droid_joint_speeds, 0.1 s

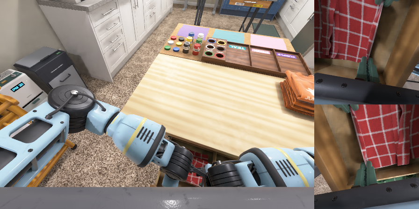R joints 83 47 -105 140 42 -85 29, 239 -172 698, 0 0 -100, 94 -35 0, 3. L joints 104 -2 -115 108 67 -72 6, 281 -56 694, 0 0 -100, -94 35 0, 3. Torso joints 378. Base. Head 0 53. Camera 199 0 1272, 61 0 -80, 0 -100 0

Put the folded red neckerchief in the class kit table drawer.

[-0.10, -0.05, -0.05, -0.04, -0.13, 0.01, 0.04, 0.99, -0.06, 0.00, -0.06, 0.02, -0.08, 0.02, 0.06, 0.95, 0.000, 0.000, 0.000, 0.00, 0.00, 0.00]
